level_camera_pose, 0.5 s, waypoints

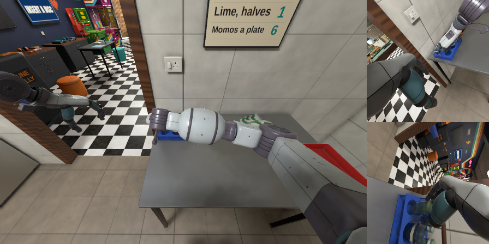R -129 521 535, 33 79 52, -85 0 53, 49, tips 21 20 153, 30 87 154, 6 91 154. L -432 386 413, 0 100 0, -57 0 -82, 80, tips 22 -8 153, 30 -108 155, 5 -108 154. Base. Head 0 43. Camera 1501, 0 68 73, 100 0 0
R468630384533579552415500553049t500500500i500500500m500500500 L392596353500600500443500418080t500500500i500500500m500500500 B500500500 E500500

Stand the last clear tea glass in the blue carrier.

R466636385532579552415499553034t503521496i500487497m500492498
